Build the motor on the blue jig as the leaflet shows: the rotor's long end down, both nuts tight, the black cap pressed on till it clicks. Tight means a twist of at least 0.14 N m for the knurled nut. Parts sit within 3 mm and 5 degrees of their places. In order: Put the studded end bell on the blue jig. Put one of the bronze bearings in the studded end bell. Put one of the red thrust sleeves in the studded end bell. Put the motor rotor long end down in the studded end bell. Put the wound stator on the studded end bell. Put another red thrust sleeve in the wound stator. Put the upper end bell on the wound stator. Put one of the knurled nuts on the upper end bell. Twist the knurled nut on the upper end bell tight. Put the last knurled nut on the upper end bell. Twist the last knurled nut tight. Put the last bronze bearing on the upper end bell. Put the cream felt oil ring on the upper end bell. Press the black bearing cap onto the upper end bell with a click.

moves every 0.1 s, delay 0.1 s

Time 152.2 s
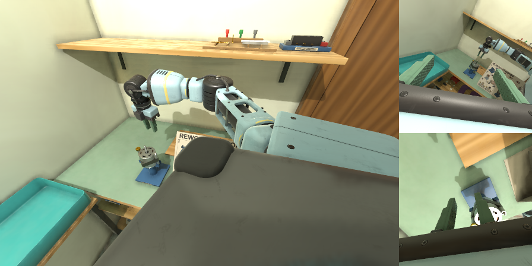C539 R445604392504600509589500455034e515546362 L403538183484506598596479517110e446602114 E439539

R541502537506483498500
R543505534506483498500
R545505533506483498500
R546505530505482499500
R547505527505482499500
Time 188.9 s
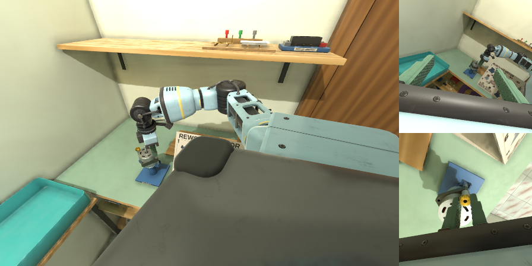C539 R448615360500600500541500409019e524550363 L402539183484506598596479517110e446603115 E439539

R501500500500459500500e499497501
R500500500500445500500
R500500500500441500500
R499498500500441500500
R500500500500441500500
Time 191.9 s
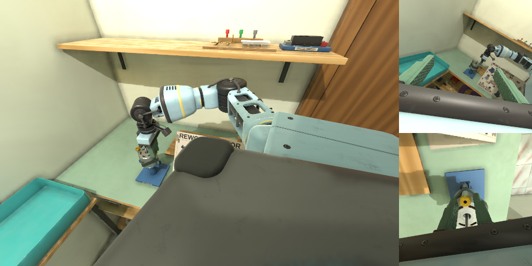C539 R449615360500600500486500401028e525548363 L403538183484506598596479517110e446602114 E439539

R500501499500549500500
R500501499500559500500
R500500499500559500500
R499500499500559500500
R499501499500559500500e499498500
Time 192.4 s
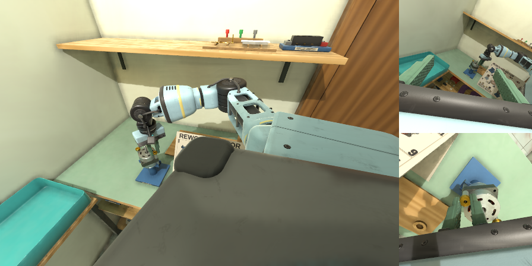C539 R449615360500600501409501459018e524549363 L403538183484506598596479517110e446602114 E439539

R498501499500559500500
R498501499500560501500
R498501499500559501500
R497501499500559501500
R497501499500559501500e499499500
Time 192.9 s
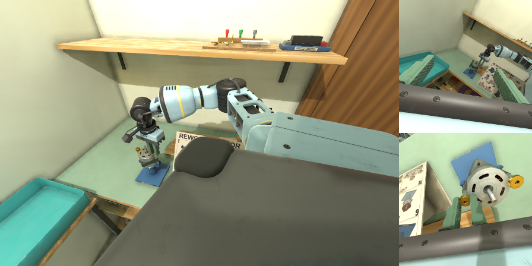C539 R448615360501600500422501562018e524549363 L403538183484506598596479517110e446602114 E439539

R497501500500560501500
R497501500500559501500
R497501500500559501500
R497501501500559501500e499499500
R497501501500559501500
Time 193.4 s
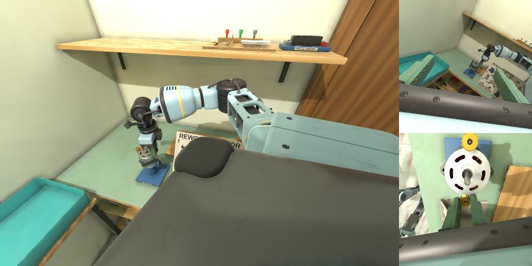C539 R448615360501600499520500598018e524549363 L403538183484506598596479517110e445602114 E439539

R497501501501559500500
R497501502501560500500
R498501502501560501500
R498501502501557501500e501499500
R498501502500543501500
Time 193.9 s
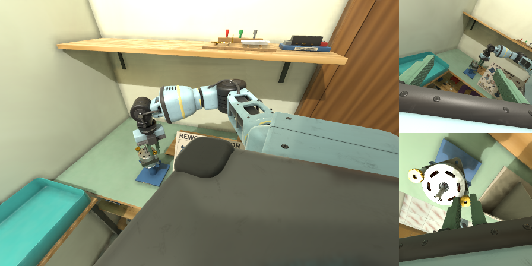C539 R448615360501600500596500528018e524549364 L403538183484506598596479517110e446602114 E439539

R500500500500479500500
hold
hold
hold
R499500500
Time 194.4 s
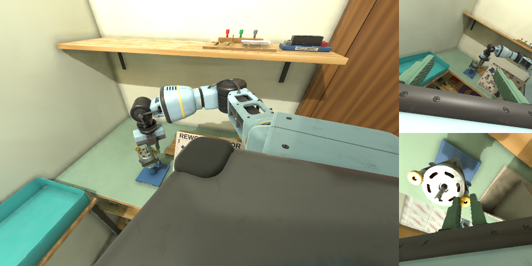C539 R449615360501600500590499545018e525549363 L403538183484506598596479517110e446602114 E439539

R499500500500506500500
R500500500500516500500
R500501500500524500500
R500501500500527500500
R500501499500527500500
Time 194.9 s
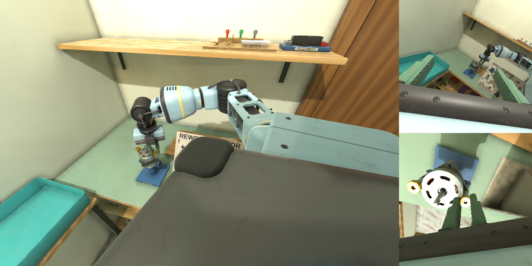C539 R449615360501600500599500516018e525549363 L403538183484506598596479517110e446602114 E439539

R500501499500527500500
R500501499500521500500
R500501500499511500500
R500501500
hold
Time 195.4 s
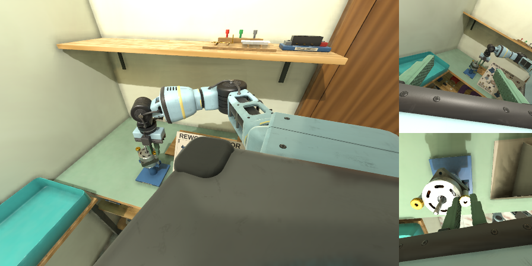C539 R449615360500600499599500487018e525550363 L403538183484506598596479517110e446602114 E439539

hold
R500501500500500499514
R500501500500500499512
hold
hold
hold
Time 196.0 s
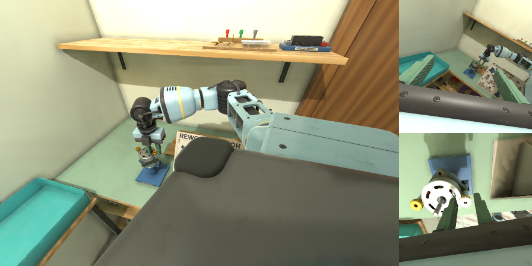C539 R449615360501600499599499487030e524550363 L403538183484506598596479517110e446602114 E439539

hold
R500493500
R500480500
R500469501
R501465501501499500500
R505468505502497500500
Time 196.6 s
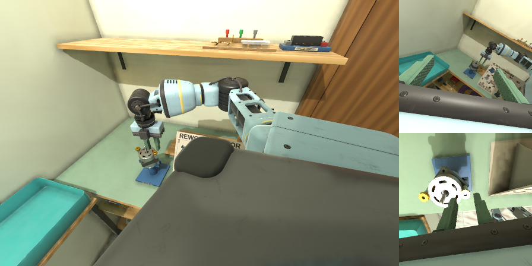C539 R449604360501600499599499488030e525546364 L403538183484506598596479517110e446602114 E439539

R512476509502496500500
R522485516502495500500
R531493525503493500500
R538500531504492500500
R541506533505491500500
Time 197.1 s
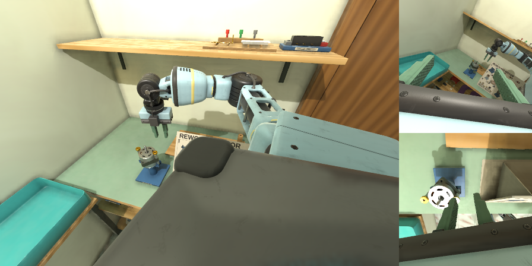C539 R462596370500600505600500499030e539545364 L403538183484506598596479517110e446602114 E439539

R543510534505491500500
R543513533505491500500
R543516533505491500500
R542518533505491500500
R541519532505491501500
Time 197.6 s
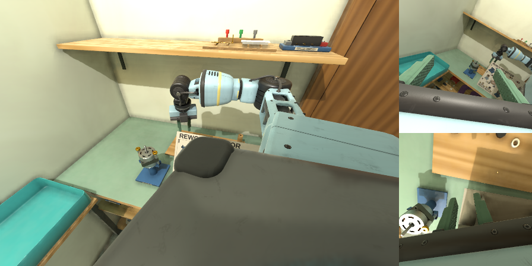C539 R485604388498599514599500516030e560546359 L403538183484506598596479517110e446602114 E439539

R540520532505491501500
R541521532505491501500
R541521531505491501500
R540521531504491502500e523502487 Le500501500
R540522531504491502500
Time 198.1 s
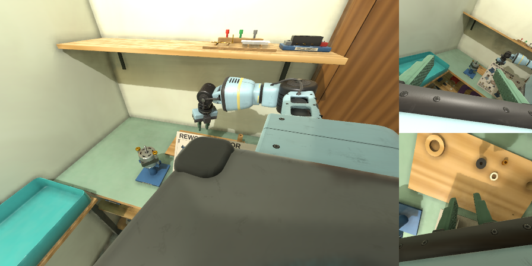C539 R507615405493597521595500533030e575546352 L403538183484506598596479517110e446602114 E439539

R538524530504492502500
R538526528504492502500
R535527527504492502500
R534530526504493502500
R526530520504494501500
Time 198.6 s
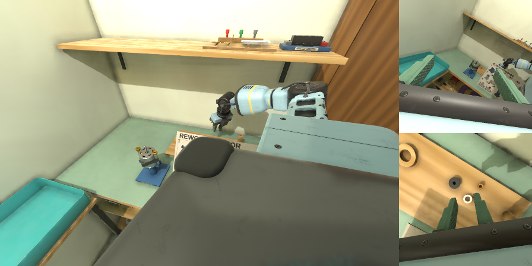C539 R527629420486595526589501546030e578547350 L403538183484506598596479517110e446602114 E439539

R515527512503495501500
R506520505
R502509502501499500500
R500502500
hold
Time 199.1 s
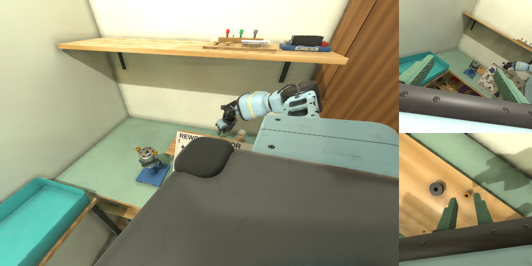C539 R531638424484594528586500551030e576548351 L403538183484506598596479517110e446602114 E439539

R500500500
R500505500
R499515501
R499522501
R499522501
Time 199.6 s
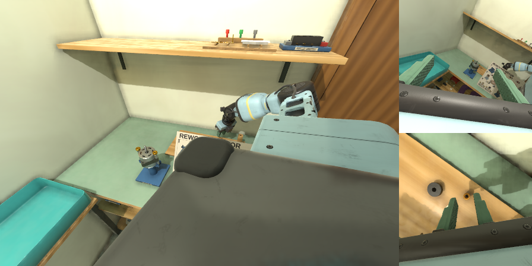C539 R531643424484595528586500551030e573549353 L403538183484506598596479517110e446602114 E439539

R500519500
R500516500
R500510500
hold
hold
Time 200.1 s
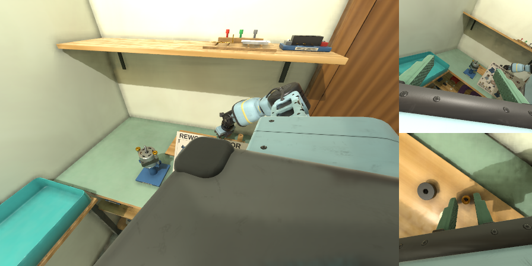C539 R531650424484594528586500551030e569551355 L403538183484506598596479517110e446602114 E439539

hold
R500500500500500500477
hold
hold
hold
R500493500
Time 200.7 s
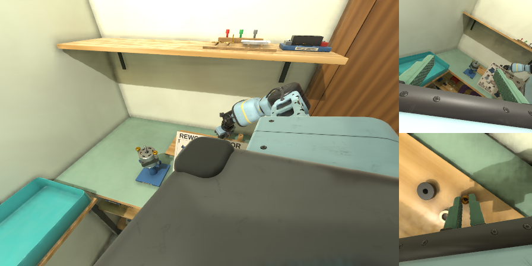C539 R531650424484594528586500551014e569551355 L403538183484506598596479517110e446602114 E439539

R500481500
R498468499
R495458496500501501500e523495488
R489454492e522496487
R482455487499501500500e516498490
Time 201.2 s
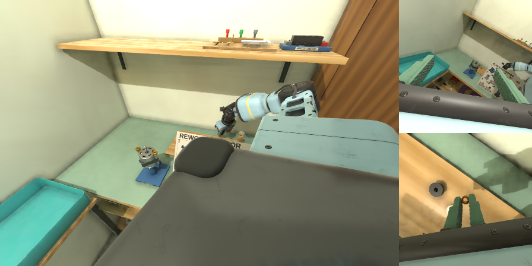C539 R530635422483594529587500550014e579547349 L403538183484506598596478517110e446602114 E439539

R474457484500502500500
R469465480
R465468477500502500500
R463470475499502500500
R461473474499502500500
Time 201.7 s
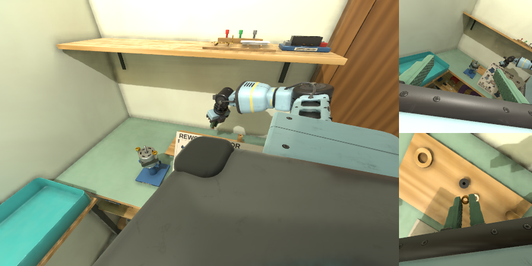C539 R514615413484594529588500547014e580547349 L403539183484506598596479517110e446603114 E439539

R460475474500502500500
R459477473500503500500
R458478473
R459480473499502500500
R459482473500503500500
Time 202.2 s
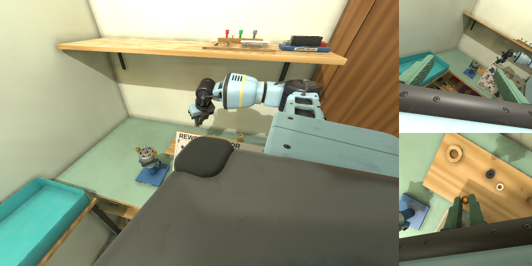C539 R492602398485594530590500543014e570546355 L403538183484506598596479517110e446603114 E439539

R458483472500503500500
R458485472500502500500
R457486472500502500500
R457488472500503500500
R457490471499503500500e456494510
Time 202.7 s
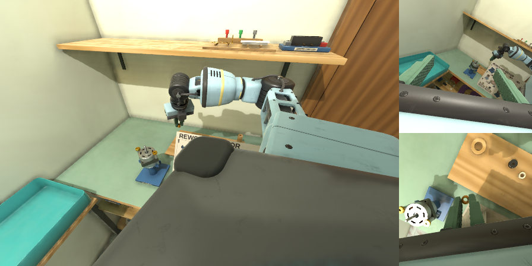C539 R469593383487594531592500538014e551545362 L403538183484506598596479517110e446603114 E439539

R456493470499502500500e453492507
R456496471500502500500
R457499471500502500500
R463509474500502500500
R470513480500502501500
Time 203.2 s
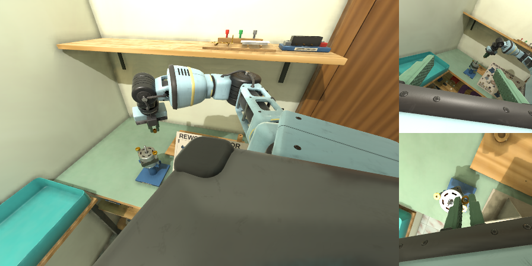C539 R446591368489595530594500534014e526544364 L403538183484506598596479517110e446602114 E439539

R481517488
R490520493500501500500
R496516497
R498508499
hold
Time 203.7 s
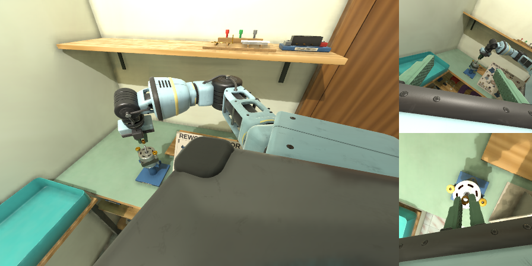C539 R438600363489594531595500532014e519546363 L403538183484506598596479517110e446602114 E439539

R500500500
hold
R500501500
R500504500
R500506500
R500506500
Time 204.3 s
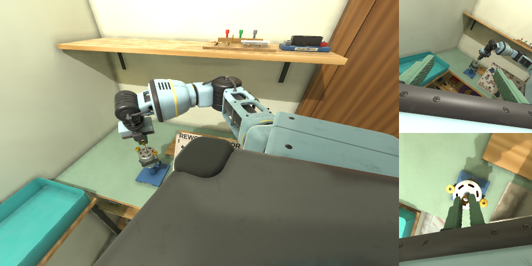C539 R438601363489594531595500532014e519547363 L403538183484506598596479517110e446602114 E439539

R500505500
R500506500
R500506500
R500506500
R499505500
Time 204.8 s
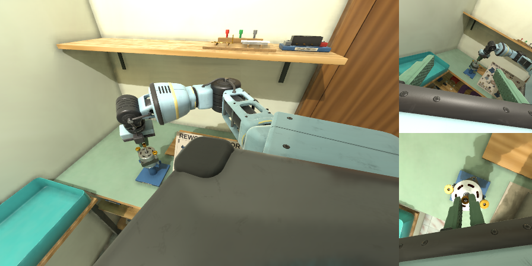C539 R438604363489594531595500532014e519548363 L403538183484506598596479517110e446602114 E439539

R499506500e499498500
R500506500
R500505500
R500506500
R500506500
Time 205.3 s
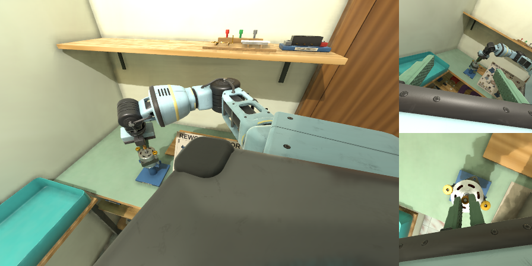C539 R438608363489594531595500532014e519548363 L403538183484506598596479517110e446602114 E439539

R500506500
R500506500
R500506500
R500506500
R500506500
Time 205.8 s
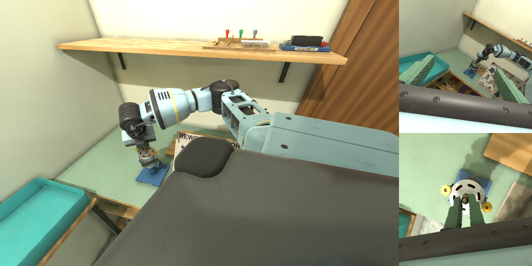C539 R438611363489594531595500532014e519550363 L403538183484506598596479517110e446602114 E439539

R500506500
R500506500
R500506500
R500506500
R500505500
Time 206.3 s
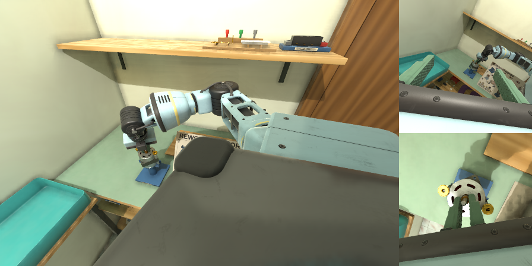C539 R438614363489594531595500532014e518551363 L403538183484506598596479517110e446602114 E439539

R500506500
R500506500
R500506500
R500500500
hold
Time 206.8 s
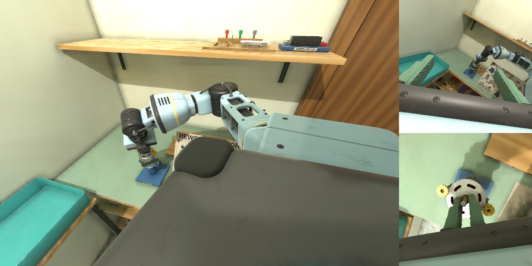C539 R438615363489594532595500532014e518552363 L403538183484506598596479517110e446603114 E439539

hold
hold
hold
hold
R500500500500500500515
R500500500500500500510
